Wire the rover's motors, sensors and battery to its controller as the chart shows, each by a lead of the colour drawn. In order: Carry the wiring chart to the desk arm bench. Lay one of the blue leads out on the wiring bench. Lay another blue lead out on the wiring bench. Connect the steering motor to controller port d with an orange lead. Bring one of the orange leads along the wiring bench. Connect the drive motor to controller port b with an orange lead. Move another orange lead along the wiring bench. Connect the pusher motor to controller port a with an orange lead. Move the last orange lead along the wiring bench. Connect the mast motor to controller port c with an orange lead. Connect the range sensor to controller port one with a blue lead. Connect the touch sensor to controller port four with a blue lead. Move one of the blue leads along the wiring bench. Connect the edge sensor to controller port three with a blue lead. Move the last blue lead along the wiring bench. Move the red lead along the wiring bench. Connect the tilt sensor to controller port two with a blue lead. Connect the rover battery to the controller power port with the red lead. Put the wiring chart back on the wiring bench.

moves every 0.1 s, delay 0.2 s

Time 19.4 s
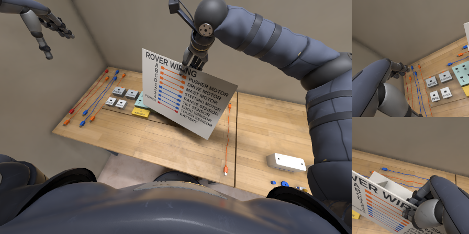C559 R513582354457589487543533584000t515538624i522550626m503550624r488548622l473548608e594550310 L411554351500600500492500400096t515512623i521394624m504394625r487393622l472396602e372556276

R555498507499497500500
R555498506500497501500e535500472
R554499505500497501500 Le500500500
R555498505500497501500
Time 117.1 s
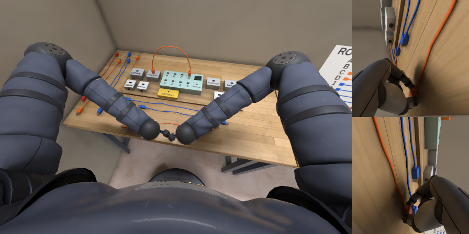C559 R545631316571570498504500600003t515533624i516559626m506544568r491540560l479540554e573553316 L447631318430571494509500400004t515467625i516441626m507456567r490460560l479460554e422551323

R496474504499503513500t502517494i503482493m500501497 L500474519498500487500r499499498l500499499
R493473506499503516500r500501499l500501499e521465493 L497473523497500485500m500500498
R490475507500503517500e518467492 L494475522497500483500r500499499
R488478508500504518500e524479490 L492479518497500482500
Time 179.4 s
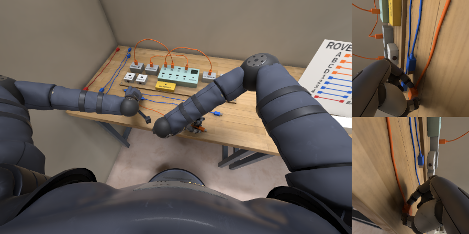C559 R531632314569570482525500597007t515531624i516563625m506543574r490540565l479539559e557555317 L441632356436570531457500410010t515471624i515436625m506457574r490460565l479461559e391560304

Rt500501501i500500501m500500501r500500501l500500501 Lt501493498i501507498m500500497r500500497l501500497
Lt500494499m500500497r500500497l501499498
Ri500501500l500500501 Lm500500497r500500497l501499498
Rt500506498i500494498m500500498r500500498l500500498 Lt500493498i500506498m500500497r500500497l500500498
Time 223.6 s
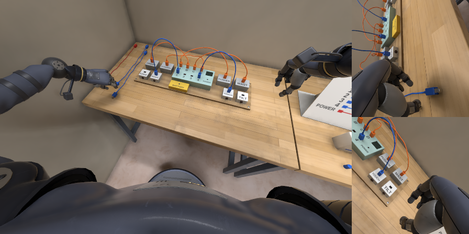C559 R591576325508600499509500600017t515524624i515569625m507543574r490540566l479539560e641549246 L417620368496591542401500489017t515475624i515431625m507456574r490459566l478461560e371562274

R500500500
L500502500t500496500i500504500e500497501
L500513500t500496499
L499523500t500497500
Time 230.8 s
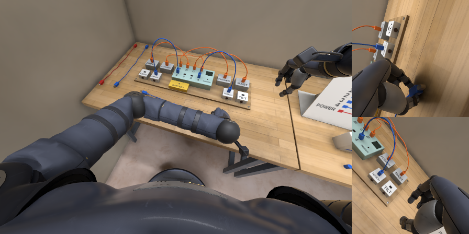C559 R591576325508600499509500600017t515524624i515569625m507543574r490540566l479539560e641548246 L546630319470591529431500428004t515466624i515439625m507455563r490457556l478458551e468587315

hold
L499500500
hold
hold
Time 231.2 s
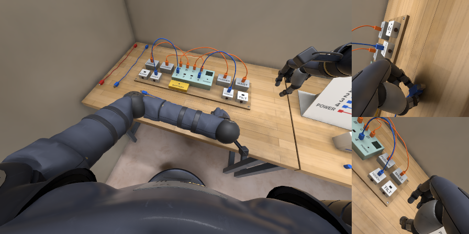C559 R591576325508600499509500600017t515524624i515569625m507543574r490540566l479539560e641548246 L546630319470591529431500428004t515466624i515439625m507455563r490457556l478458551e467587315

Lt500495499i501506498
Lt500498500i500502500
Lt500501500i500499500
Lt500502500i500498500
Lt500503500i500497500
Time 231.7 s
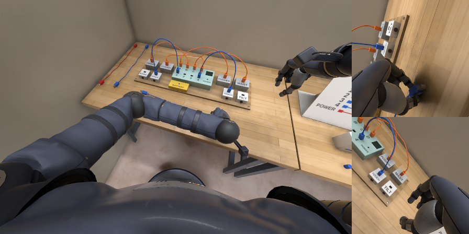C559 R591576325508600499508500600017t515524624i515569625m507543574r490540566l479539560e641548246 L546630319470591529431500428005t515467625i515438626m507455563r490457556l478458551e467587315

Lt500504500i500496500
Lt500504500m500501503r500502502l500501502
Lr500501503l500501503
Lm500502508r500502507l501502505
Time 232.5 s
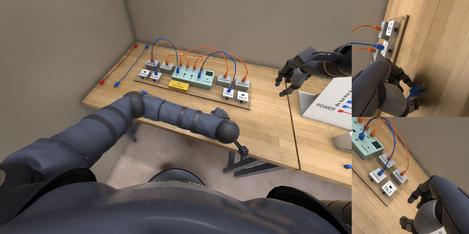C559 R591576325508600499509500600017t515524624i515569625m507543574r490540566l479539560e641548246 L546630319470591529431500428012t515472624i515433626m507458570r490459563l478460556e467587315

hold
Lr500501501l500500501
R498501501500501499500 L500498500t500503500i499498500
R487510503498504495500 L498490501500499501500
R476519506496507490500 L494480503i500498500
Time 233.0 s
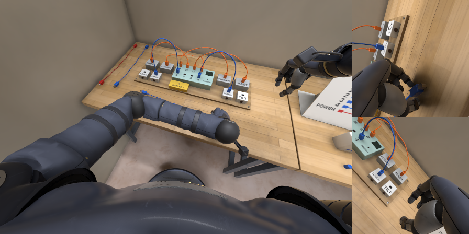C559 R591576325508600499509500600017t515524624i515569625m507543574r490540566l479539560e641548246 L546630319470591529431500428013t515472624i515433626m506457574r490459565l479461559e467587315

R469525506495510487500 L487476507501499501500
R469527502495511486500e476505563 L478476511502498501500
R475526497495510487500e475501552 L467478514502498502500
R483523493496509488500e476502541 L458481516502498503500
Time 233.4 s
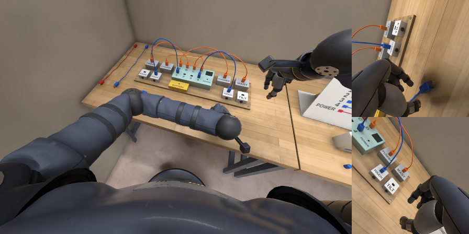C559 R583583327520598493518503598017t515524624i515569625m507543574r490540566l479539560e636551264 L543623321468590529432500427016t514475624i515431626m506457574r490460566l479461559e466584317

R490520490496508489500e481499530 L454485520502497503500
R494518489496507491500e485488523 L453489523501497503500
R493516489497506493500e485477519 L454490526502497504500
R491515488497506493500e481476522 L455493526502496504500
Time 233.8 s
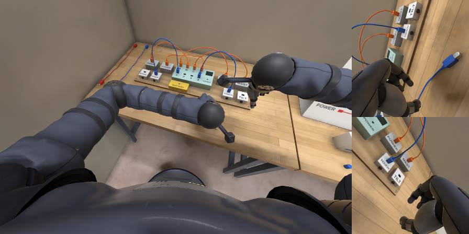C559 R576594324536592483533505594017t515524624i515569625m507543574r490540566l479539560e627551283 L526615328465588531434500425017t514475624i515431626m506457574r490460566l479461559e451579321

R488514490497505493500e475478525 L456493528502496504500
R486514493497505494500e470481526 L456494530503496504500
R484514494498505494500e469486526 L456496530503496505500
R484514495498505494500e467491525 L456498529503495505500
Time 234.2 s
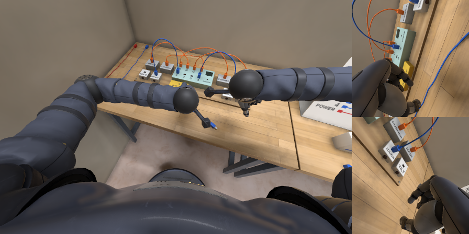C559 R572600319544587476541505591017t515524624i515569625m507543574r490540566l479539560e618542292 L506611340458585531438499421017t514475624i515431626m506457574r490460566l479461559e432574321

R483514496498505494500e466495524 L456499529503495505500
R482515498497505494500e464498523 L456500529504496505500
R480516499497505494500e462501522 L456503529504496505500
R478517500497505494500e460503520 L456506527504495505500
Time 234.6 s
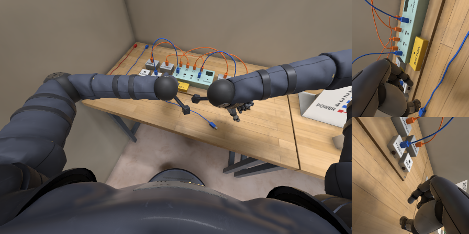C559 R565606316549581470549503587017t515524624i515569625m507543574r490540566l479539560e604537303 L487610353450581532444498417017t514475624i515431626m506457574r490460566l479461559e416570318

R471519504497505494500e449499520 L461511524504495505500
R466520508498505494500e440496518 L467516521503495505500
R468517510499504495500e449503513 L476520515503496504500
R476514508499503497500e466509507 L486521509503497503500
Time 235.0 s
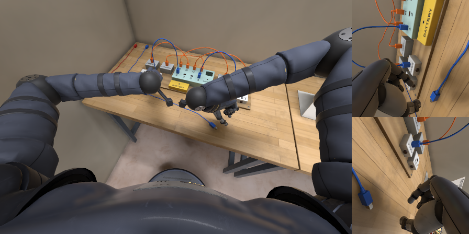C559 R555614316554575462556502583017t515524624i515569625m507543574r490540566l479539560e585538313 L468613365442575532450499413017t514475624i515431626m506457574r490460566l479461559e405568313

R488509504e484507503 L495513503
R497503501500500500500e496503501 L500504500
R500499500500500500500e501500500
hold
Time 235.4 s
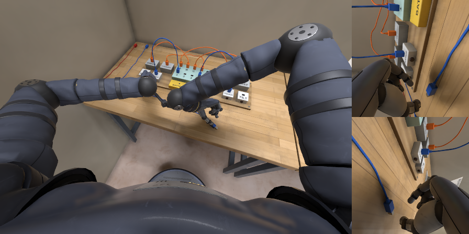C559 R545619319557571458560500580017t515524624i515569625m507543574r490540566l479539560e569539316 L461620369437571532454500411017t514475624i515431626m506457574r490460566l479461559e403570310

R500500500
R501502500500499500500t500503500i500496500 L500501500t501497500i500504500
R502513499500496500500i500496499 L499512500500503500500t501495499i500505499
R502523498500494500500i500497500 L497524500500505500500t500497500i499503500
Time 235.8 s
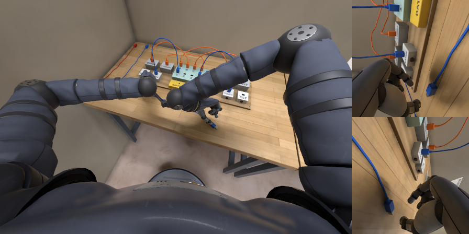C559 R545619320557571458560500580017t515524624i515569625m507543574r490540566l479539560e569539316 L461619369437571532454500411017t514475624i515431626m506457574r490460566l479461559e403570311

R499525500500495500500t500502500i500497500 L499526498500505500500t500496499i500504499
R496522502500497500500t500506499i501494499m500500498r500500498l500500498 L502522497501503500500t500502500i500499500e502506498
R497513502t500501500i500498500m499500500r499500500l501500500 L503513498t500501500i500499500e503503500
Ri500502500m500500501r500500501l500500501 L502503499
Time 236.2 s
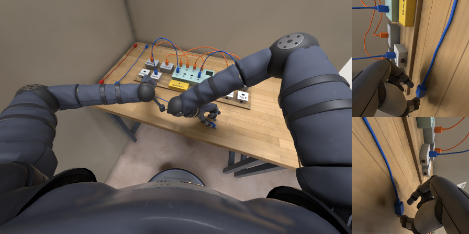C559 R545627320559571462554500584012t515527624i515565625m507543574r490540566l479539560e567544317 L460627369439571535450500414010t515471624i515435625m506457574r490460566l479461559e402573309

Rr500500501l500500501
Rt500502500i500497500 Lt500498500i500503500
Rt500504500i500497500 Lt501493499i501507499m500500498r500499498l500499499
Rt500504500i500496500 L500500500t500496500i500505500m500500501r500500501l500500501
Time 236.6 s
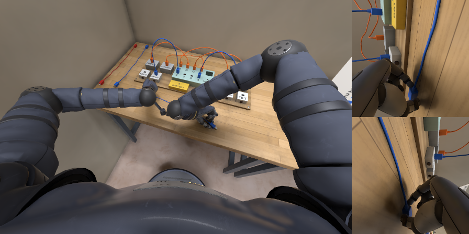C559 R545631320560571462553500585010t515529624i516565625m506543574r490540566l479539560e566547317 L461631369439571537449500414012t515472624i515434625m506457574r490460566l479461559e402575309

Rt500504500i500496500 Li500504500m500500501r500500501
Rt500500499i500499500 Lt500501500i499500500l501500501
Rt500504499i500496499m500500499r500500499l500500499 Lt500496499i500504498m500500499r500500499l501500499
Rt501509497i502492497m500500497r500500497l501500497 Lt501491497i501508497m500500497r500500497l501500497
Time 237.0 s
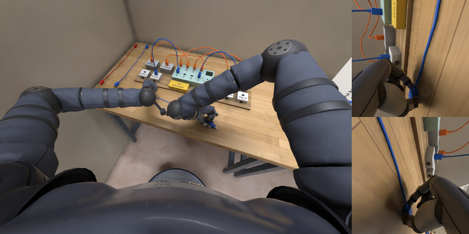C559 R545631320560571462553500585005t515532624i515561626m507543575r490540566l479539560e566547317 L461631369439571537449500414006t515469624i516439625m506457574r490460566l478461560e402575309

Rt501511497i502490497 Li502509497
Rm500500497r500500497l501501497 Lt501491498m500500497r500500497l501500497
Rt501510497m500500497r500500497 Lm500500497r500500497
Ri501491497m500500497r500500497l500500498 Lm500500497l501500498
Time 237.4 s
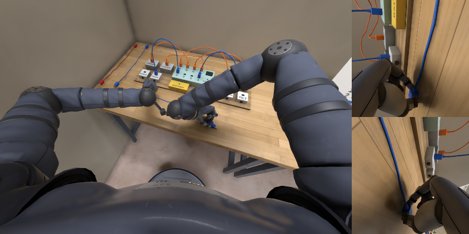C559 R545631320560571462553500585004t515533624i516560625m507543572r490540564l479539557e566547317 L461631369439571537449500414004t515467623i516441624m506456572r490460564l479461557e402575309

Rm500500497r500500497l500500498 Lt501491497i501509497m500500497r500500497l500500498
hold
R500498500500500501500t502512496i502489496m500500497r500501497l500501498 L500498500499500500500t501489497i501511497m500500497r500499497l500500498
R500487501501500504500t502515495i502486495m500500497l500501498 L499487501497499496500t502486496i502514496m500500497l500499498
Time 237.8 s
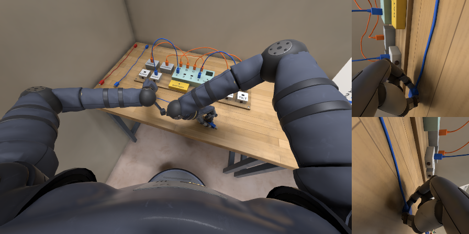C559 R545631320560571462553500585004t515533624i516560625m507544568r490540560l479540554e566547317 L461631369439571537449500414004t515467624i516441625m506456568r490460560l479461554e402575309

R499476502503500509500t502516495m500500497l500501498 L498476502495498491500t502485495i502514495m500500497r500499498
R497471505504500512500m500501497r500501499 L496471503493497487500t502484495i502515494m500499497r500499498l500499499
R495472507505499514500l500501499 L494472503491496486500l500499499
R493476510505499516500 L493476505490496485500
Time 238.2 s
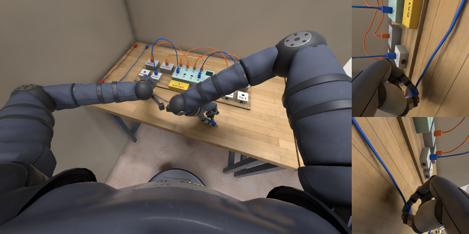C559 R544625321553577464553503585003t515534624i516559625m507544565r490541557l478541552e570543316 L460625369445578531450500413003t515467624i516441625m506456564r490459557l479460552e400572308

R492480512505500516500r499501499 L493481505490496484500r499498499l500499499
R492483513505500515500 L492484506491496484500
R492485513505500515500e521489491 L492487506491496485500
R491488513504500516500 L491489505491496485500
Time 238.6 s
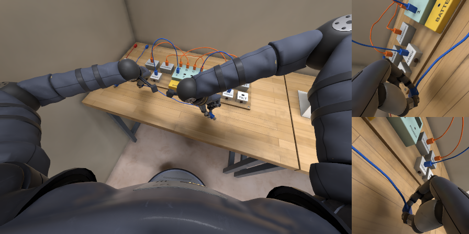C559 R540615326534590471551508586003t515534624i516560625m507545563r490542556l478542551e582534313 L458616370464592516456498410004t515467624i516441625m506455563r490458556l478459551e393566304

R491489514505500516500 L491490506491496484500
R491490514505500516500 L490492506491495484500
R490491514505500516500 L491493506490495485500e493495494
R490493515505499515500 L490495506490496485500e493494494
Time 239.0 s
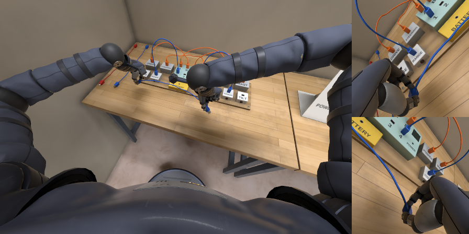C559 R535610332512597478548514586003t515534624i516560625m507545563r490542556l478542551e591532309 L455611372486599501460495408004t515467624i516441625m506455563r490457556l478458551e389564301

R490494515505499515500 L490495506491496484500e494498494
R489495516505500516500 L490495506491496484500e496502495
R489495516505500516500 L490496506491496485500
R490495517505500516500 L491497507491496485500
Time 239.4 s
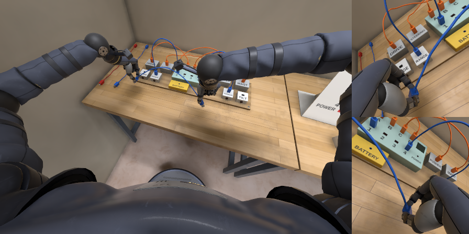C559 R530607339489598485544518588003t515534624i516560625m507545563r490542556l478542551e599533306 L452609374509599487465491407004t515467624i516441625m506455563r490457556l478458551e386562298

R491495518505500516500 L491499508491496485500
R491497519505500516500 L492498509491496484500
R491497521506500516500e510510494 L492499509491496484500
R491497524506500516500e509512495 L493499510491496485500
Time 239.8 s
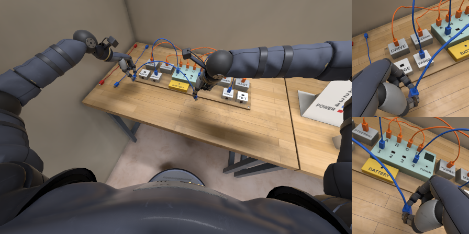C559 R524605347466594492539522590003t515534624i516560625m507545563r490542556l478542551e606538303 L449607377533591475468485406004t515467624i516441625m506455563r490457556l478458551e386564297

R492497527506499516500e507515496 L494500512491496485500
R495501535506499514500 L497502517493496485500
R499504542507500512500 L501506522495497487500
R504507547507500507500 L507509527499498491500
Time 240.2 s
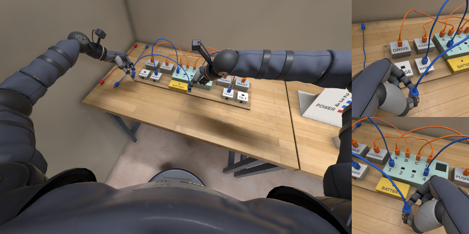C559 R520603359445584499533522592003t515534624i516560625m507545563r490542556l478542551e609543301 L447606382554577466469480407004t515467624i516441625m506455563r490457556l478458551e389568299

R509510548507500501500 L512510529504499495500
R511510544509500498500 L513510529508500497500
R511508539510500497500e489506507 L512508529510500498500
R510506531510501497500i503485495r500501499 L510506526510499498500
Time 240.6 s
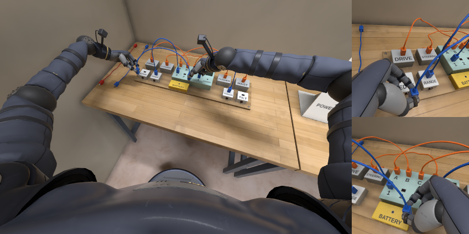C559 R522606379439579507531515594003t515534624i516560625m507545563r490542556l478542551e607550302 L451610394564569468469485406004t515467624i516441625m506455563r490457556l478458551e399572307

R507505524509501497500 L508504521509499497500
R504503513506500498500 L504503511506500498500
R502500505503500499500
hold
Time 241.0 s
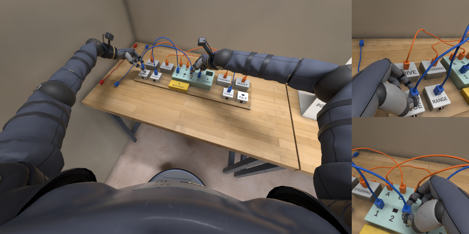C559 R525609392442580518531501595003t515534624i517559625m507545563r490543555l478542551e603554305 L455612404567570477469499405004t515467624i516441625m506455563r490457556l478458551e410574314

L500500500
hold
hold
hold
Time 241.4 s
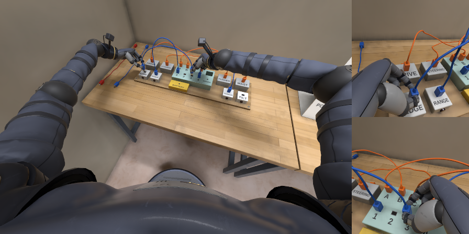C559 R526609392443580519532500595003t515534624i517559625m507545563r490543555l478542551e603554305 L455613405567571478469500405004t515467624i516442625m506455563r490457556l478458551e411575314

hold
R500501499504502500500 L500500500502499499500
R501502498507504500500 L500501500503499498500
R501503498509505500500 L500501499504500497500
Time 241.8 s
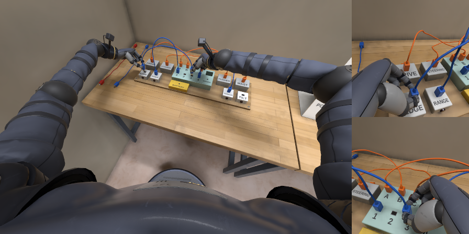C559 R526609392443580522533498594003t515534624i517559625m507545563r490543555l478542551e603555305 L455613405568571479469501405004t515467624i516442625m506455563r490457556l478458551e411575314

R500503498509505501500e503514496 L501500499504500497500
R500502499505503501500
hold
hold
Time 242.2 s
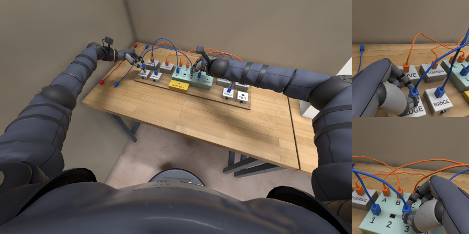C559 R526610392445576533539488591003t515534624i517559625m507545563r490543555l478542551e604560303 L455613405570569482470507405004t515467624i516442625m506455563r490457556l478458551e409577312

hold
hold
hold
L501500500
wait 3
R500502499501501499500 L500502500
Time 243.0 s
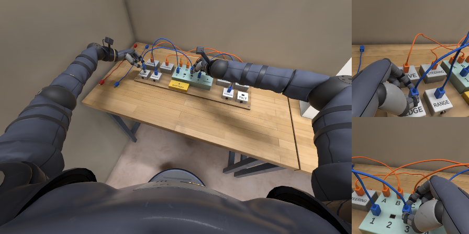C559 R526610392445576534539488591003t515534624i517559625m507545563r490543555l478542551e604560303 L455613405570569483470507405004t515467624i516442625m506455563r490457556l478458551e409577312

R500504499 L500504500
R499506499500501499500 L500505500
R499507500 L500506500
R499508500 L500507500t502483494i502514495
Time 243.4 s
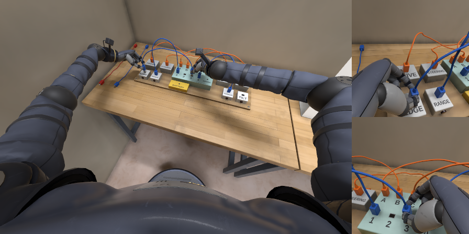C559 R526611392447577535540486591003t515534624i517559625m507545563r490543556l478542551e604561304 L455614405570569483470507405004t515467624i516442625m506455563r490457556l478458551e410578312

R500508500 L499507500
L500505500500499500500
L500504500
hold
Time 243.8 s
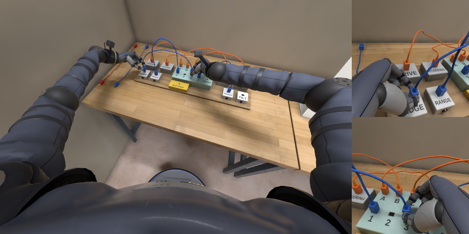C559 R526612392447577535539486591003t515534624i517559625m507545563r490543556l478542551e604563304 L455616405571569483470507405003t516466624i516441625m506455563r490457556l478458551e411579313

hold
R500504500497501495500
R499504500495502490500t502514496i501487495
R499503500494502488500t501513496
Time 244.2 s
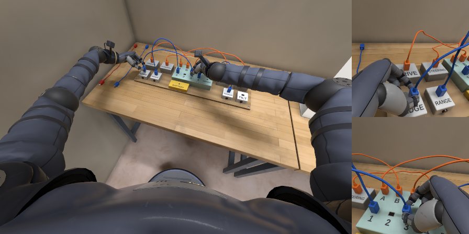C559 R526613392448578535540486591003t515534624i517559625m507545563r490543556l478542551e604562304 L455616405571569484471508405003t516466624i516441625m506455563r490457556l478458551e410579312

R499503500494502487500t501512497i501488496
R499503500494502486500i501489496
R500503500494503487500t501512497e482485510
R501501501496502492500
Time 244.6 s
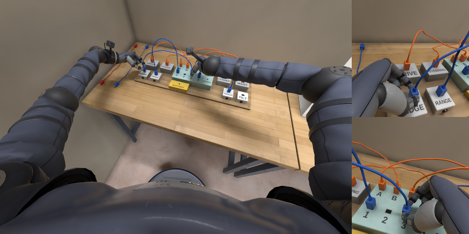C559 R526613392464589530539486591004t515533624i517559625m507545563r490543556l478542551e599557308 L455616405571569484471508405003t516466624i516441625m506455563r490457556l478458551e410579312

R501502501i501489497
hold
hold
hold
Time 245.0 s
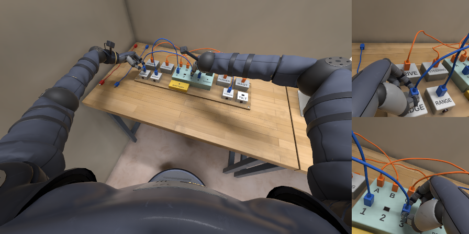C559 R527613392473593526539486591003t516534624i516560625m507545563r490543555l478542551e594553310 L455616405571569484471508405003t516466624i516441625m506455563r490457556l478458551e410579312

hold
R501506501499498500500t501514495i503486495r500500501 L500507500t502480493i503518493
R502510500500496500500t502525490i504475489m500500501l501499501 L499511499t504470487i506528486m500500501
R503513500t503533484i506467482 L499513499t504467484i506531483
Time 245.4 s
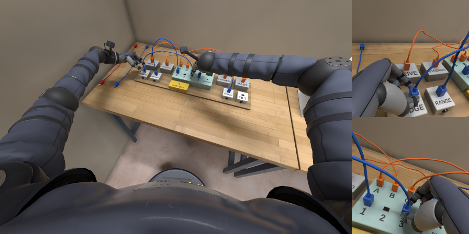C559 R526613392473593526539486591003t516534624i516560625m507545563r490543555l478542551e594553310 L455616405571569484471508405003t516466624i516441625m506455563r490457556l478458551e410579312

R502514501t503534483i504466481 L500514499i507532483m500499500
R501517501m500500499l500501499 L500517499t503467484m500500499
R501518501i505466482r500500499 L500519500
R501518501 L500516500
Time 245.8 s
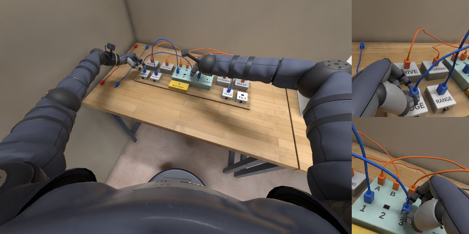C558 R527615392472592526536485592002t517536624i517560625m507545564r490543557l479541552e594555311 L455618406571568484471509405002t517465623i516441625m506455563r490457556l478458551e411580313

hold
L500515500
hold
hold
R500507500499500500500t503530486i506468484m500501500 L500507500499500501500t502471487i506530485
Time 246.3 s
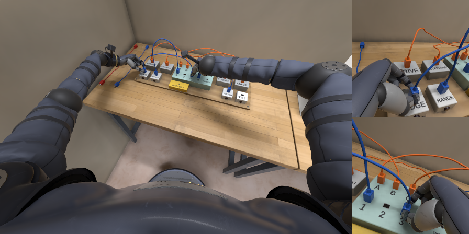C558 R527616393472592527536484592001t517536623i516560625m507545563r490543556l478542551e594556311 L455619406571568485471509405002t517465623i516441625m506455562r490457556l478458551e412581314

R500501500500500500500t502527488i505471486 L500501500500500500500t501480492i504521491e491499496
R500500500t501519493i504479491m500500502r500499502l500499501 L500500500t500493498i501507498
Rt499504498i501494497m499498506r500499503l501499503 Lt500501500i499499500
Rt499493501i499505500m499499508r500498508l501498507 Lt499501500i497498500
